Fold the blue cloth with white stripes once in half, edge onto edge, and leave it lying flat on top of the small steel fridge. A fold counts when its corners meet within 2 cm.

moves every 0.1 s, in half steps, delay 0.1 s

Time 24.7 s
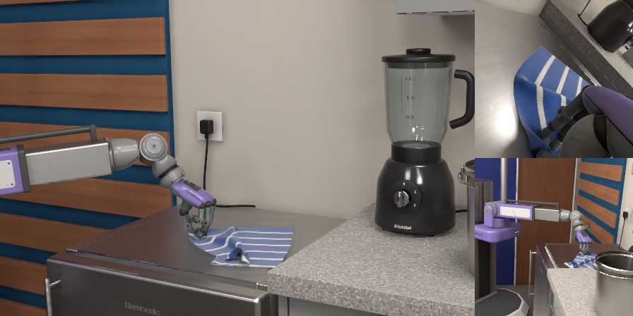C511 R474618650500600500597500475007t515526621i524552620m506545623r491531579l482532570e423569645

Ri500497499
R498506499t501508499i499499500m500500499r500500499
Rt501515497i499497499m500496497r500499496l500500498
Rt502521494i498494498m499493496l501499496
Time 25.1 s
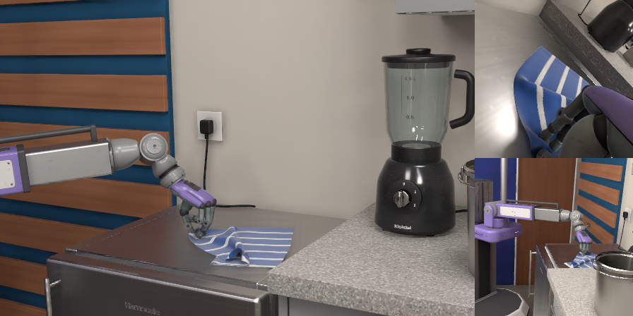C511 R474618650500600500597500475003t515529621i523549619m506545622r491531579l482532570e423569645

R501506498t502517495r500499496
Rt501516495i498495498r500499496l502499496
R501508498i498495498r500499496l501500496
Rt501517494r500499496l501500496
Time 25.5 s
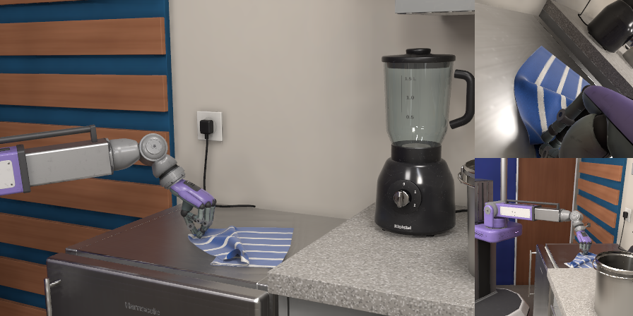C511 R474618650500600500597500475000t516534621i522547618m507545622r491530574l483531565e423569645

Rr500499496l501499496
R501506498r500499496l501500496
Rr500499496
R501508498r500499496l500500498
Rr500500496l500500498
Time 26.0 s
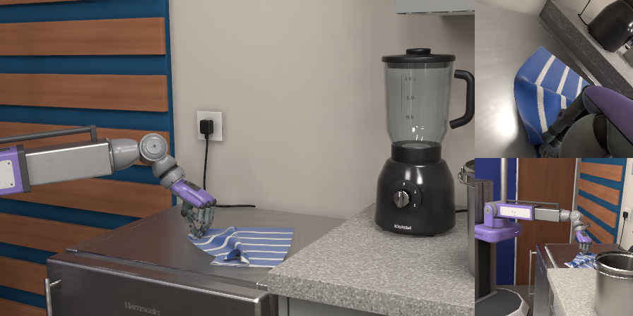C511 R474618650500600500597500475000t516534621i522547618m507545622r492528568l484531558e423569645

Rr500500496
R501506498
Rr500500497
R501508498
hold
Rr500501497
R503506497
hold
R501508498
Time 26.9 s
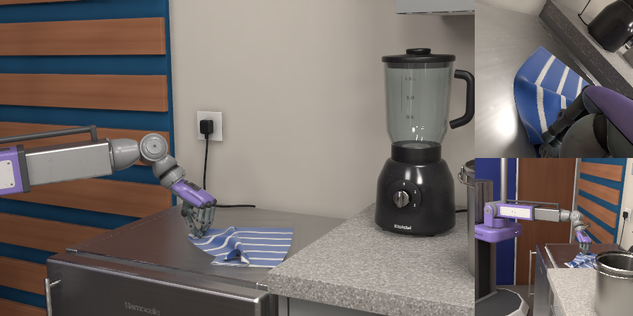C511 R475618650500600500597500475000t516534621i522547618m507545622r492529564l483531556e423569645

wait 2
R501508498
hold
R501496498
R506484500
R515470499500500500500
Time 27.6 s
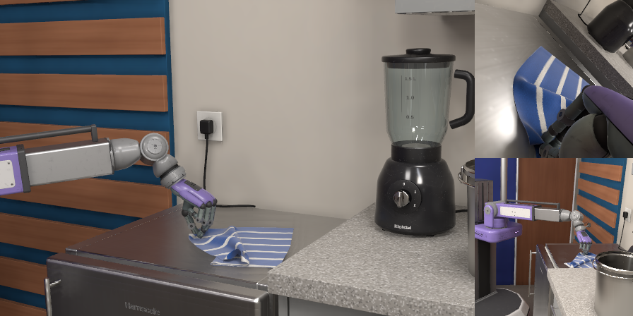C511 R475618650500600500597500475000t516534621i522547618m507545622r492529564l483531556e424569645

R527456502500496504500
R542448503502490507500
R559450508502482511500
R568456511503478514500
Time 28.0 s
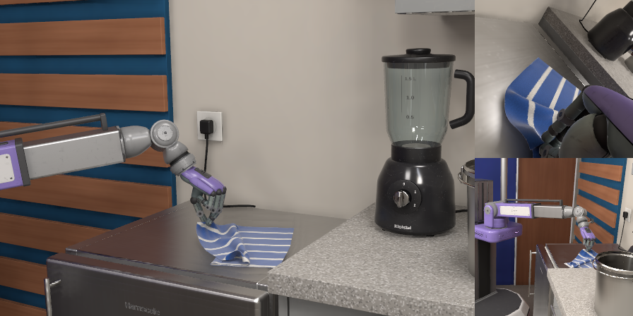C511 R483608651495600501598505481000t516534621i522547618m507545622r492529564l483531556e434560645

R576466514502474516500
R577478517502472516500
R576492519501472513500
R568502518502474511500
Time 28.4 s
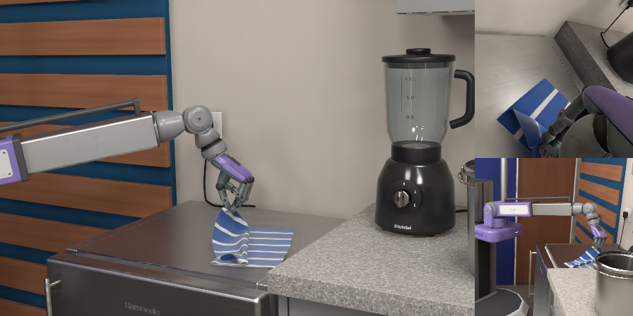C511 R496604654485599500599515498000t516534621i522547618m507545622r492529564l483531556e450554644

R541504509
R514500503502494501500
R498498499501498498500
hold
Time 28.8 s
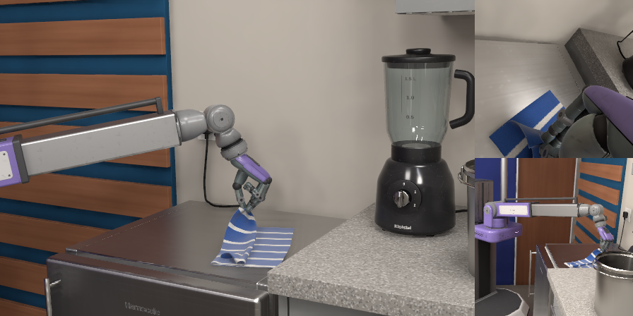C511 R504605656481598499598519507000t516534621i522547618m507545622r492529564l483531556e462553644

hold
R507502503500496496500
R521510508502486488500
R530520511503480482500
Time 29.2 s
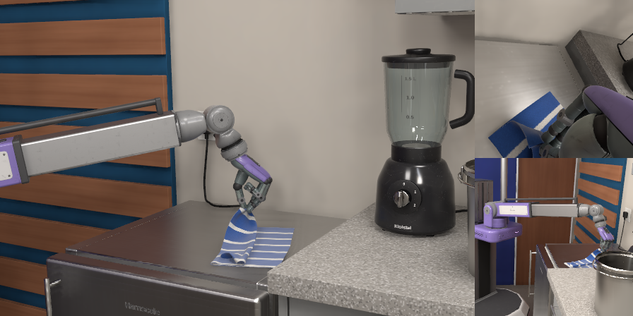C511 R505605657483599498598517509000t516534621i522547618m507545622r492529564l483531556e462554644

R532524510503478480500
R533528508503478480500
R532532506506480479500
R529532503505486481500
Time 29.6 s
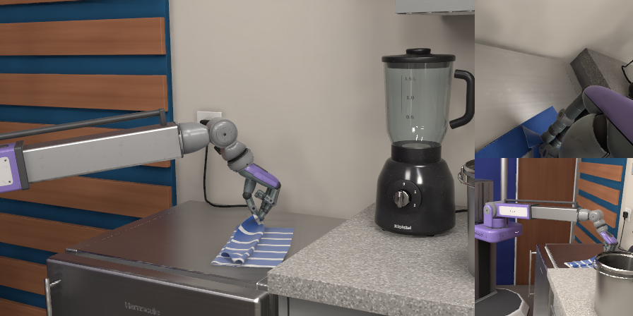C511 R513611659498600499596502526000t516534621i522547618m507545622r492529564l483531556e464563642

R525528501506492485500
R517518500504498491500
hold
R501500498501500498500
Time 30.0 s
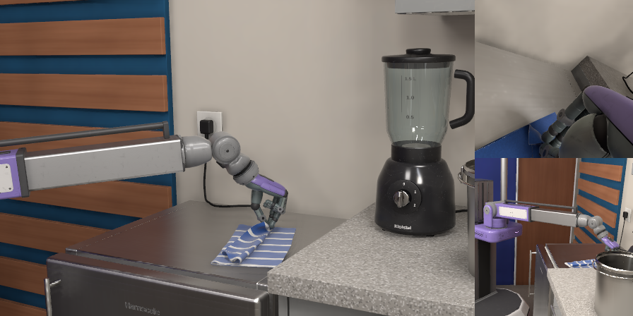C511 R517616660505600501596495529000t516534621i522547618m507545622r492529564l483531556e465568641

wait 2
R498498499t501516494m498494496r500500499
Rt501509497i501502501m499501499r500500503l500500502
Rt500498500i502513504m500516501r500499506l500501508
Rt499491501i502522504m501521501r499502508l499501510
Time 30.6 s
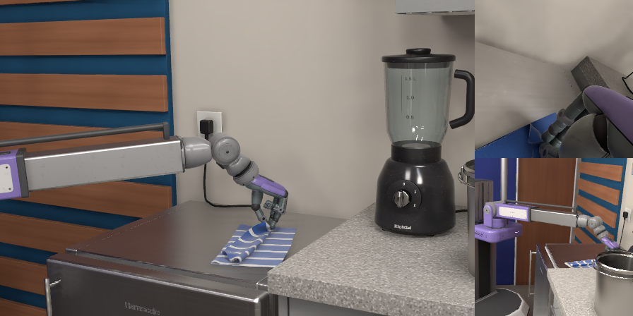C511 R517616660505600501595495529000t516536620i523550620m507549622r492529567l483531559e465568641

Rt499488501i501519503m500522500r499501507
Rt499491501i500513501m499513500r499501505
Ri500505500m499505500r500501503l500501502
Ri500501499r500501503l500501502
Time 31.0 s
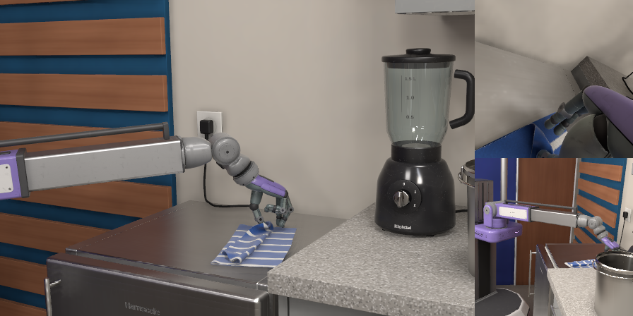C511 R517616660505600501595495529030t515525622i524570623m506570623r491530575l482532566e465568641

Rl500501502
Rt500501500r500501502l500500504
hold
Rl500500502
R499496497
hold
R498494499
